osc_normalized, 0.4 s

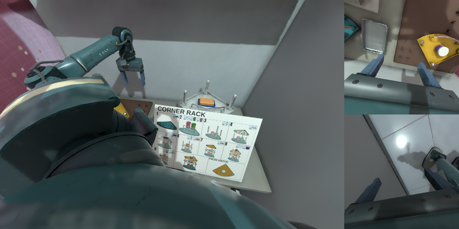R 32 -377 443, 1 -3 -100, -53 85 -3, 110. L 268 620 1063, 0 0 -100, -68 73 0, 86. Base. Head 52 46. Camera 79 63 1389, 43 55 -72, 78 -62 0

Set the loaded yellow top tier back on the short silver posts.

[0.000, 0.000, 0.000, 0.000, 0.000, 0.000, -1.00, -0.308, 0.321, -0.207, 0.000, 0.000, 0.000, -0.56, 0.000, 0.000, 0.000, 0.000, 0.000]
